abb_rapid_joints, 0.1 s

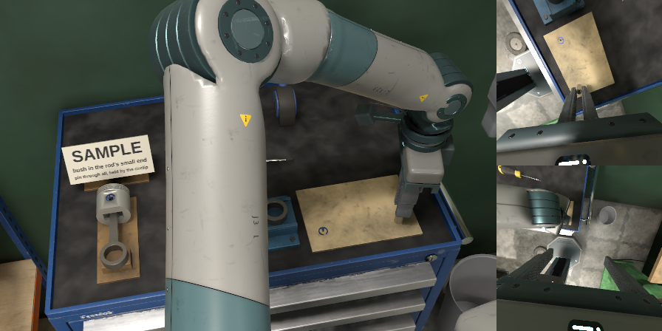R joints 123 38 -68 112 -47 115 -91, 401 -188 339, 0 0 -100, 0 -100 0, 128. L joints 129 -3 -123 102 -51 55 156, 497 -95 55, 0 -1 -100, 97 -25 0, 13. Torso joints 680. Camera -2 209 817, 64 -7 -77, -16 -99 -4
T_ROB_R: MoveAbsJ [122.7,37.9,-68.2,111.5,-46.7,114.9,-91.1], vmax, fine, tool0;
T_ROB_R: g_MoveTo 128.0;
T_ROB_L: MoveAbsJ [128.9,-2.7,-122.7,101.8,-51.1,55.1,155.8], vmax, fine, tool0;
T_ROB_L: g_MoveTo 13.1;
Set_torso [679.7];

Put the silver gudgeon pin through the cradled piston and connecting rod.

T_ROB_R: MoveAbsJ [122.8,37.9,-68.2,111.6,-46.7,114.9,-91.0], vmax, fine, tool0;
T_ROB_L: MoveAbsJ [130.6,-1.3,-121.0,101.1,-49.3,57.9,154.4], vmax, fine, tool0;
T_ROB_L: g_MoveTo 0.0;
